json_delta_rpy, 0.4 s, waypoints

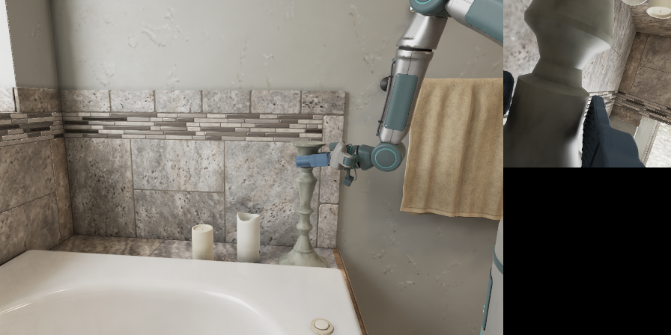R 691 -66 292, 94 30 -17, -31 95 0, 64. Camera 29 647 461, 77 -61 -19, -62 -78 1

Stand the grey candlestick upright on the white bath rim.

{"arm": {"position": {"x": 0.2, "y": 0.4, "z": 45.0}, "rotation": {"roll": 0.0, "pitch": -0.1, "yaw": 0.0}, "grip": 0.61}}
